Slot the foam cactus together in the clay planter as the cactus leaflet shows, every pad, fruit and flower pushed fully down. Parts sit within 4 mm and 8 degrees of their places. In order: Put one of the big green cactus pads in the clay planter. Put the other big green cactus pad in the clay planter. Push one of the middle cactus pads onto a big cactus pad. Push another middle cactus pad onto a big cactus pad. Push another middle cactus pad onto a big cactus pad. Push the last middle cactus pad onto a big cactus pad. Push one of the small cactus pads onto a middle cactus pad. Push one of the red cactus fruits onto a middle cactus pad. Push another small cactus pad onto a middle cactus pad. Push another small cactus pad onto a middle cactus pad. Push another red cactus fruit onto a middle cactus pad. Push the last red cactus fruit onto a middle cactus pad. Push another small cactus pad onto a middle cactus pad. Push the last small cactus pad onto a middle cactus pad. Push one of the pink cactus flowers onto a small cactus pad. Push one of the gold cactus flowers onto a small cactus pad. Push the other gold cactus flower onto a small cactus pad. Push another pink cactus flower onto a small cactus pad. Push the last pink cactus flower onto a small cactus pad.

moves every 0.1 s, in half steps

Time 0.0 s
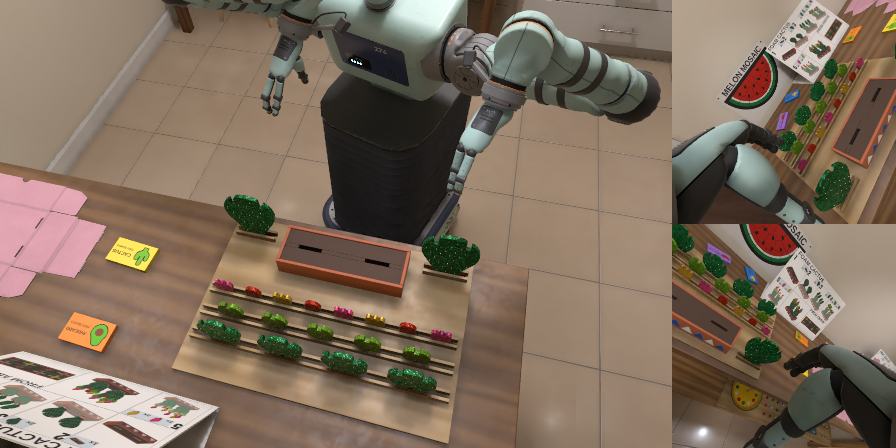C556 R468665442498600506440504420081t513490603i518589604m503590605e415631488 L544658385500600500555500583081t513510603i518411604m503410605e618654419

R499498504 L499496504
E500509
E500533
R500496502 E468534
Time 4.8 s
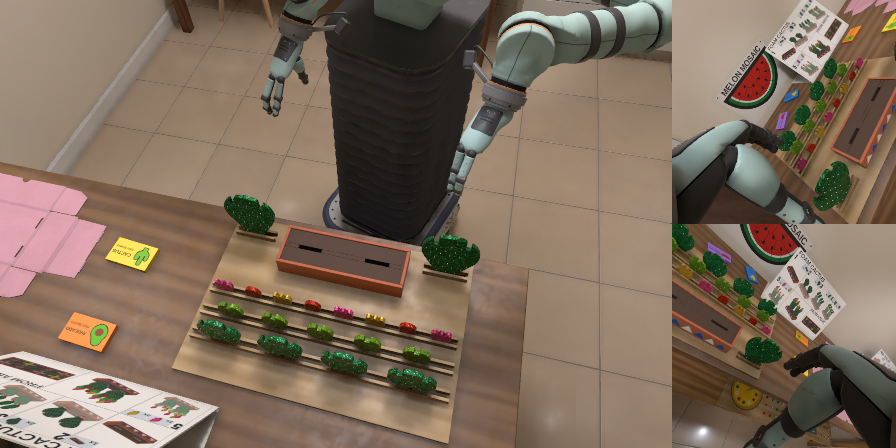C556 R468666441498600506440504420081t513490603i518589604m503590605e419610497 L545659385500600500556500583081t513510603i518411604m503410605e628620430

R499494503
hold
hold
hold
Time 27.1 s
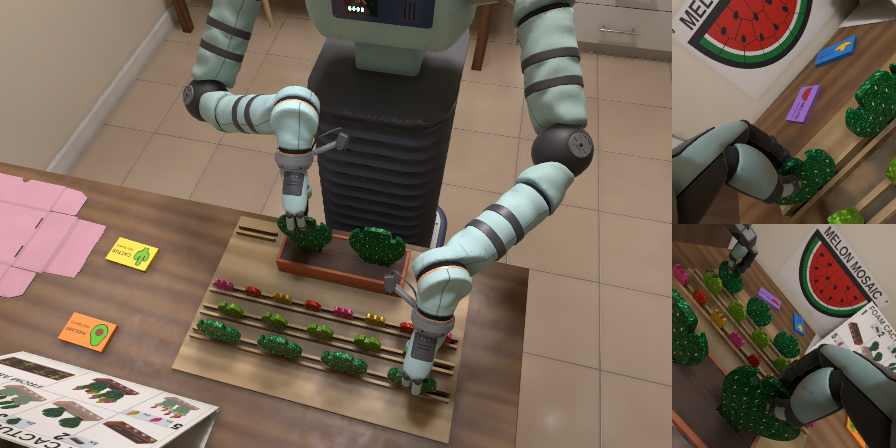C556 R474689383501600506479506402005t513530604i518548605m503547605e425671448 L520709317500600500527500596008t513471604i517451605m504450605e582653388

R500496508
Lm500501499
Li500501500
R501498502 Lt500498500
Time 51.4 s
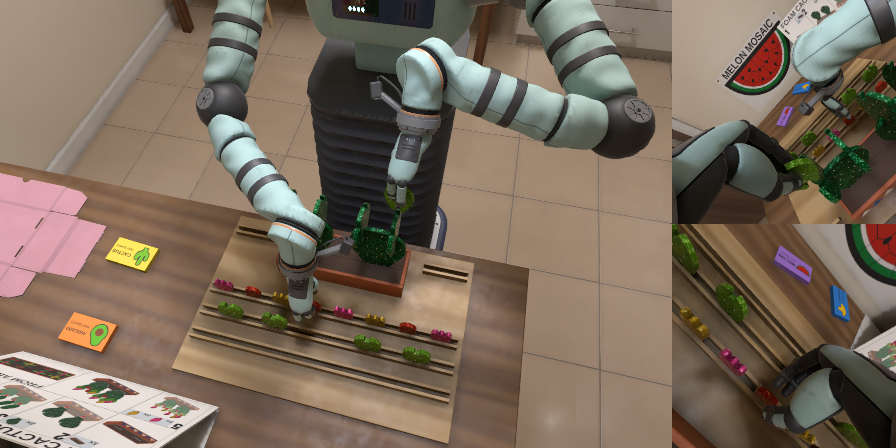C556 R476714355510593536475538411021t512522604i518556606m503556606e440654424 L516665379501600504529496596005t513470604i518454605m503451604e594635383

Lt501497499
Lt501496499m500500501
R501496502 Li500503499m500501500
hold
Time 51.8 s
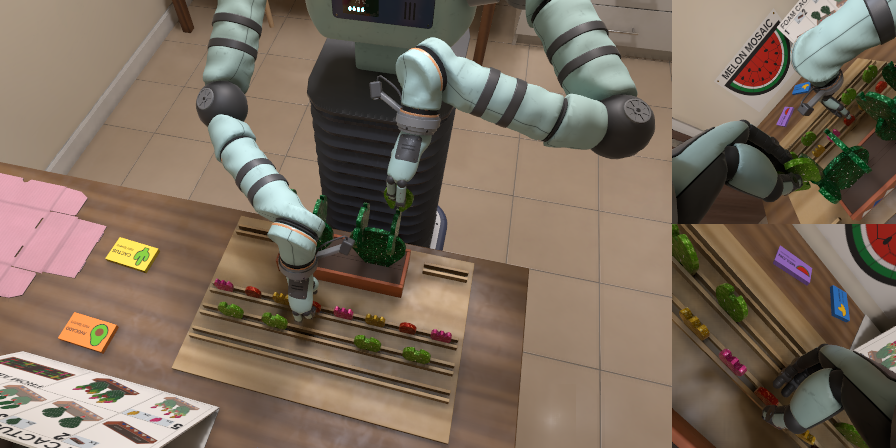C556 R476713355510593537475538411021t512522604i518556606m503556606e440654424 L516665379501600504529496596005t513470604i518453605m503451605e594635383

R499500502 L499498504499494498500
R499508502 L499500504499486498500
R499514502 L499502502499484498500
R499516502498500501500 L499504502501484498500
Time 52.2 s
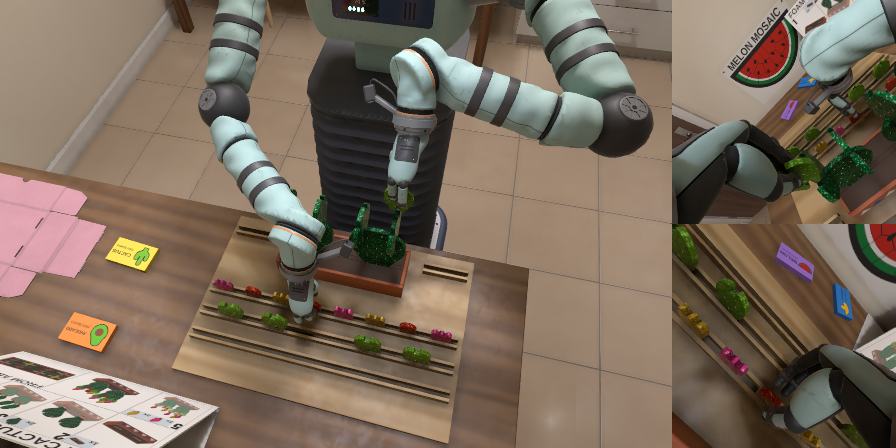C556 R476716354510592537475538411021t512522604i518556606m503556606e441654424 L516666379502600504521495598005t513470604i518453605m503451605e592632381

R499512502t500505500i500493499m500494499 L499506502502488499500
R499506504 L499510504500496500500
R501504504m500495500 L499514504
Rt500504500i500497500m500496500 L501514504e500526508
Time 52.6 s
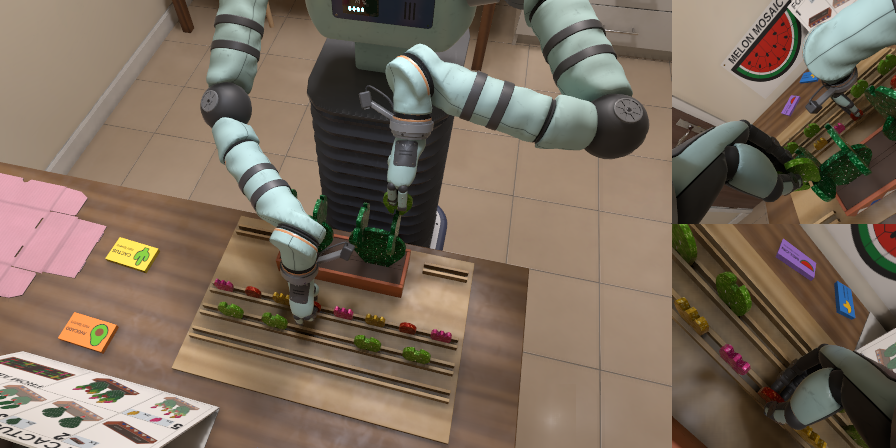C556 R476718355510593536475537411010t512527604i518549605m503550605e442655424 L516669379502600505516495599005t513469604i518454605m503451605e591633381

R499500502t500504500 L501512502
R499498502t501502500m500499500 L499512502
Rt501503499i499498499 L499512502
Rt501504499i499497499m500498500 L499512502500498500500
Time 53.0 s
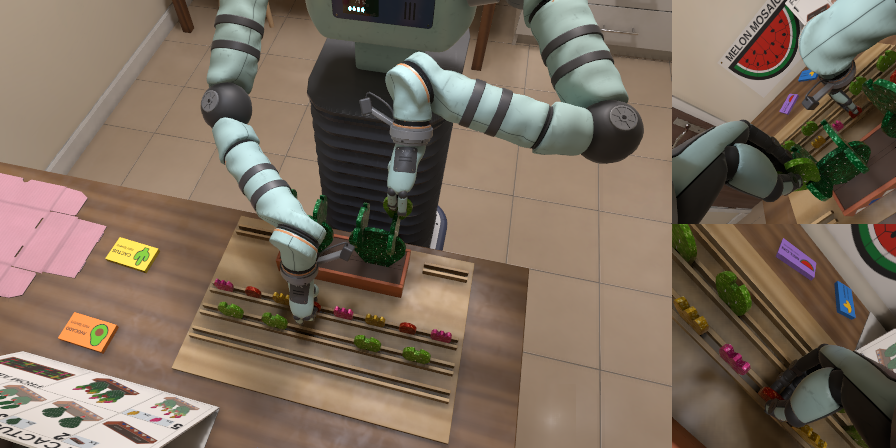C556 R476719354510593536475537411007t513529604i518548605m503549605e442655424 L516672379502600505516495599005t513469604i518454605m503451605e591637382

Rt500504499 L499512502
L501510504
L501506504
hold
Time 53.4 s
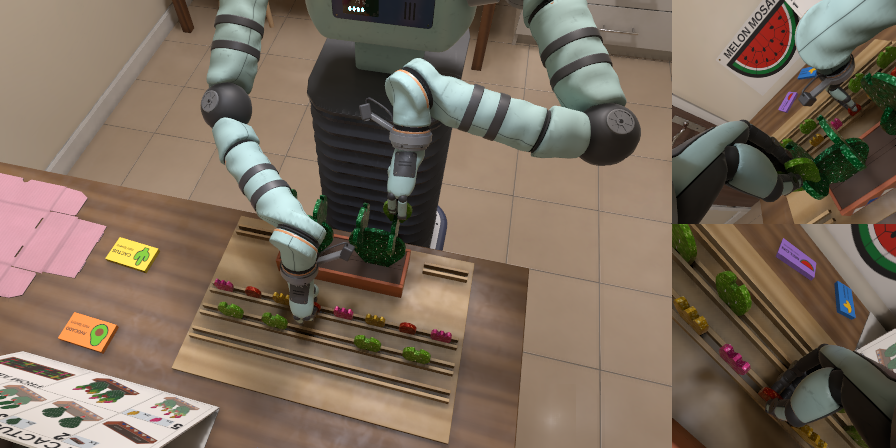C556 R476719354510593536475537411006t513529604i517548605m503548605e442655424 L516675379502600505515495599005t513469604i518454605m503451605e591639383

hold
hold
hold
hold
R499496502
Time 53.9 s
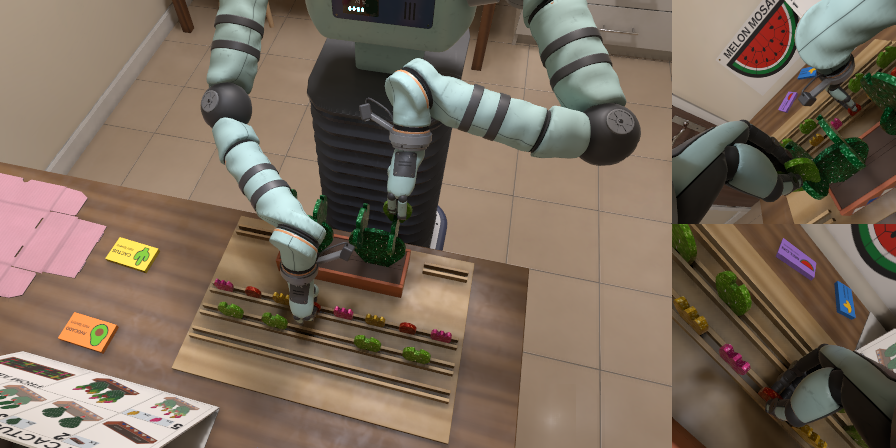C556 R476719354510593536475537411006t513529604i517548605m503548605e442655424 L516675379502600505515495599005t513469604i518454605m503451605e591639383

hold
R499496504
hold
hold
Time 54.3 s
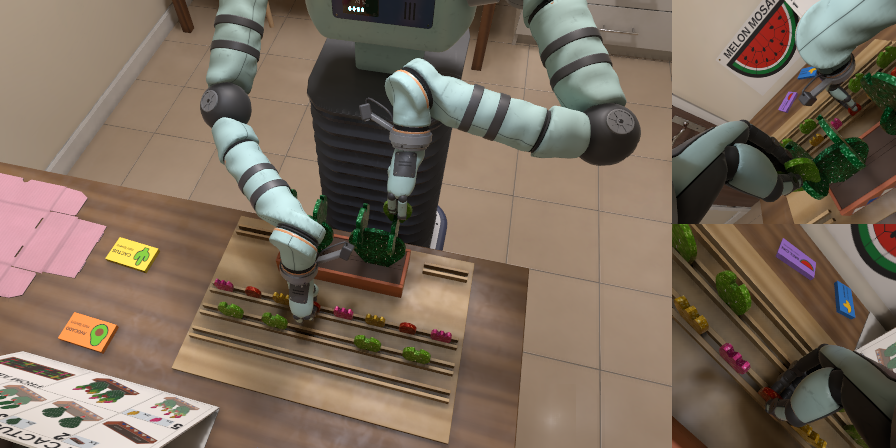C556 R476718355510593536475537411006t513530604i517548605m503548605e441655424 L516675379502600505515495599005t513469604i518454605m503451605e591639383

R499486502 L499496502t500498499i500502499
R499472502 L499494502t500499500i500501500
R499462502 Lt500501500i500499500m500499500
R499454504498500501500 Lt500501500i500499500m500498500
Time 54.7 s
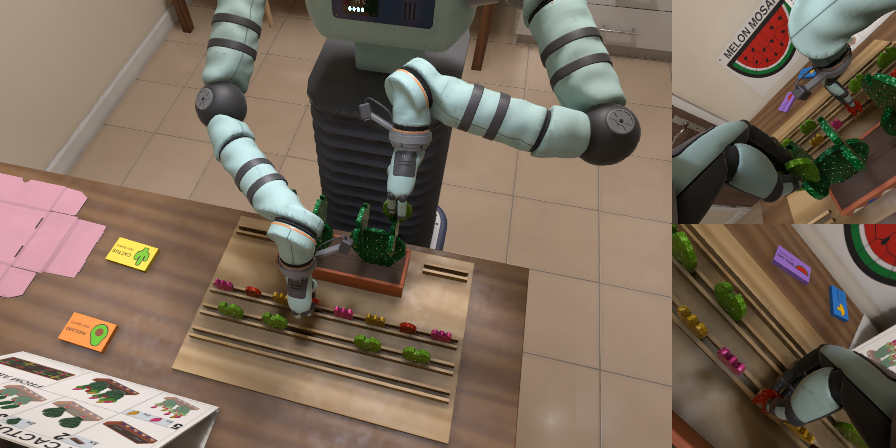C556 R476713355510593535475537411005t513530604i517547605m503548605e439654424 L516675379502600505515495599006t513471604i518453605m503451605e591639383

R501446504496500501500t499503499 L501496502t500502500i500498500m500497500
R502438506494500502500 L501490502t500503500i500497500m500497500
R500432508492500502500 L499472504t500503500i500497500
R501426510492500502500 L504456499i500495500
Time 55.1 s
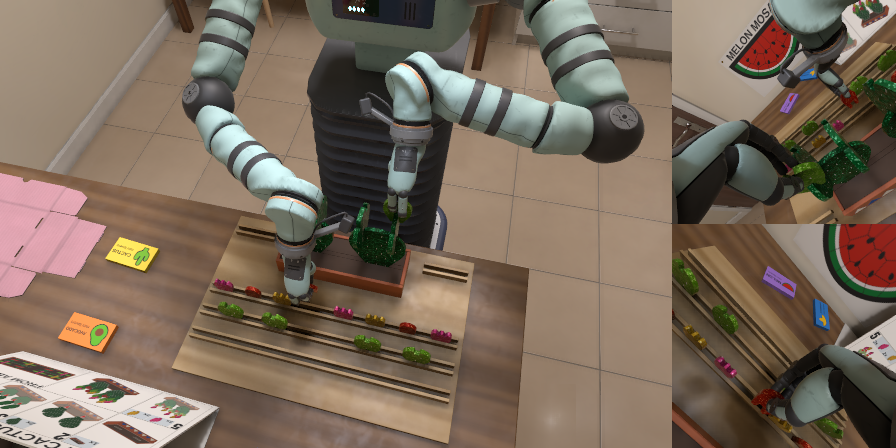C556 R476701355509595531474532409005t512530604i517547605m503548606e434652424 L516672379502600505515495599011t513473604i518450605m503448605e591636382

R502424514492500502500 L523464471502502499500
R503426518490500503500 L543486440t500502500i500496500m500498500e559514523
R504426522490498503500 L556510419502504499500t500504500i500497500m500497500e564536536
R507426525490498503500 L558530406504506499500
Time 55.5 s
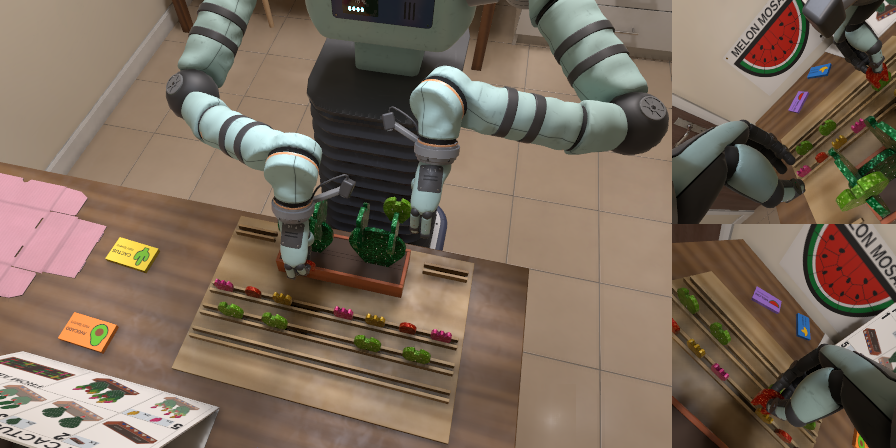C556 R477683359506597522474523406005t512530604i517547605m503548606e429647425 L526670365502600508518492598018t513476604i518445605m503445605e601637386

R507430531490500503500 L546544399504506499500
R507434538492500502500 L527554399502506499500
R506444542492500502500 L505564403502506499500
R507454546494500502500 L485574411502506501500
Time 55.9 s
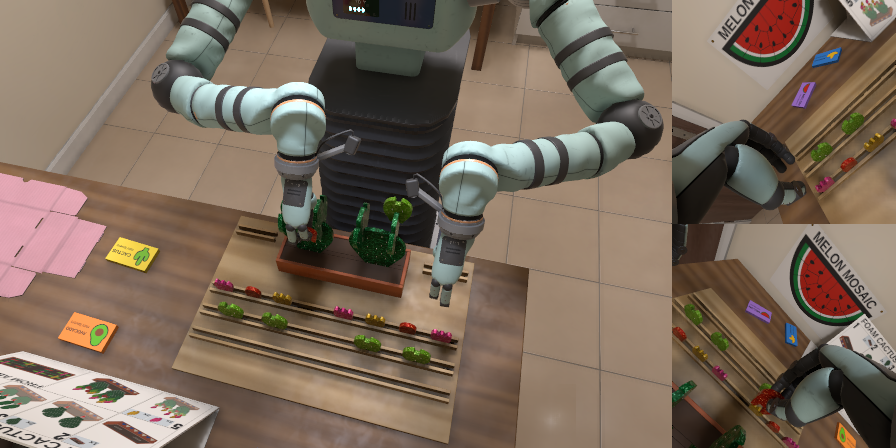C556 R478670367504599515474515405005t512530604i517547605m503548606e423642425 L531683342503599512522488597021t513478604i518444605m503444605e604644390

R505464546496500501500 L470582425502506501500
R506474544496498501500 L464584440500506500500
R507486540 L467578458500504500500
R506494534499500502500 L474568476
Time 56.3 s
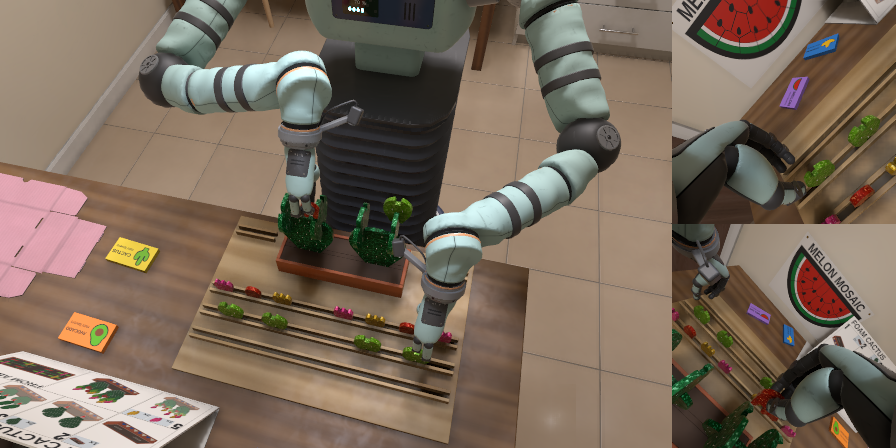C556 R480665376503599511474512404005t512530604i517547605m503548606e420639425 L524702330504599515526485595021t513478604i518444605m503444605e591651389

R504502522 L485554490498502501500
R503506510 L494536500
R502504506 L497518503
hold
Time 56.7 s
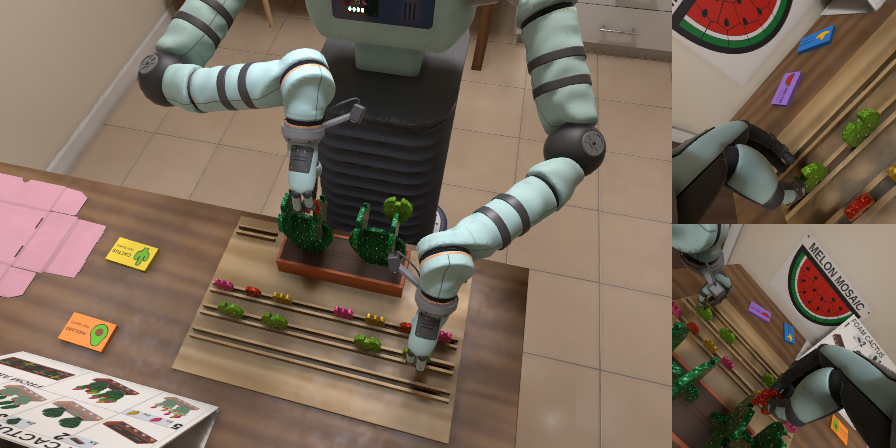C556 R480667378503599511474511404005t512530604i517547605m503548606e419639426 L523709329504599514526485595021t513478604i518444605m503444605e587654390

hold
hold
R504502505493502504500 L499508504
R504508507484502509500 L499520504
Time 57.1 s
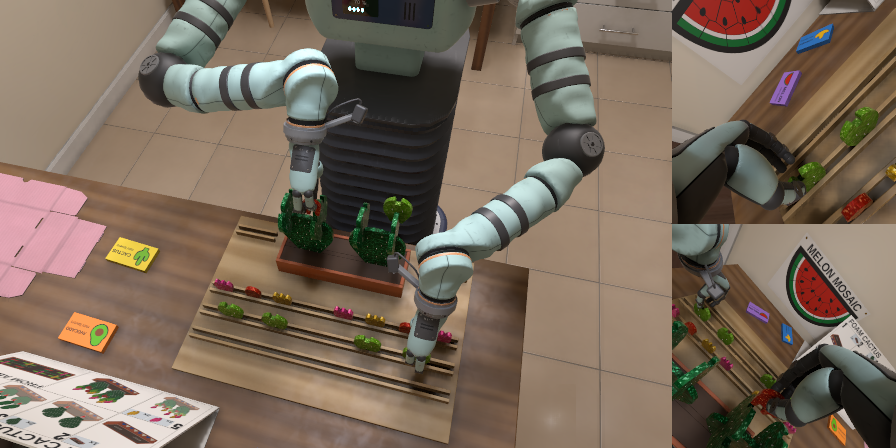C556 R480668378501600507473507404005t512530604i517547605m503548606e419639426 L523711329504599514526485595021t513478604i518444605m503444605e587655390

R504512505 L501524502
R501514504 L501524502t500497500i499503500m500502500
R501514502498500501500e505520509 L499518502t500495500i499505500m500504500
R501514502e505520509 L501510502i500505500
